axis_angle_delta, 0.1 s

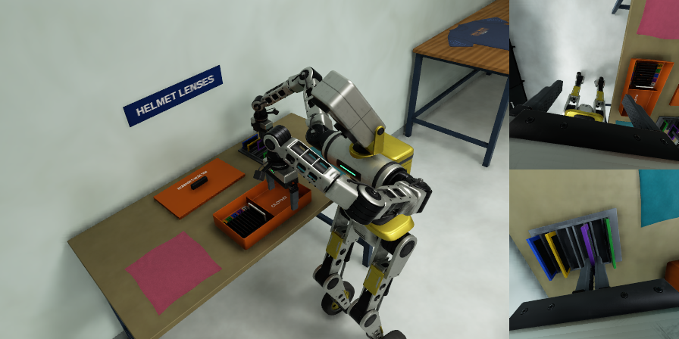R 53 -664 103, 0 -1 -100, -17 99 -1, 5. L 403 23 400, 0 0 -100, 0 -100 0, 110. Base. Camera 894 805 1215, -37 -71 -61, -84 53 -11

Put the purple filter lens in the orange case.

right position: 1.3 1.6 3.6; rotation: 0.01 0.00 1.00 3.8; gripper: 0.0
left position: 0.0 0.0 0.0
base: 0.0 0.0 0.0
